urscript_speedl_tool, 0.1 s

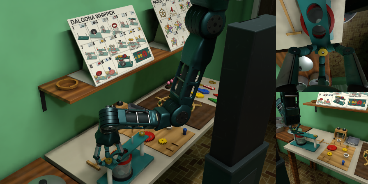R -115 756 901, 0 100 0, 24 0 -97, 36, tips 0 -26 152, 23 13 152, -23 13 153. Base. Camera 1698, 0 45 89, 100 0 0

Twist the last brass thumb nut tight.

speedl(in_tool([-0.012, 0.002, 0.000, 0.00, 0.01, -0.92]), a=5)
rq_move(191)
set_thumb([0.000, 0.000, 0.000])
set_index([0.000, 0.000, 0.000])
set_middle([0.000, 0.000, 0.000])
set_base([0.000, 0.000, 0.00])
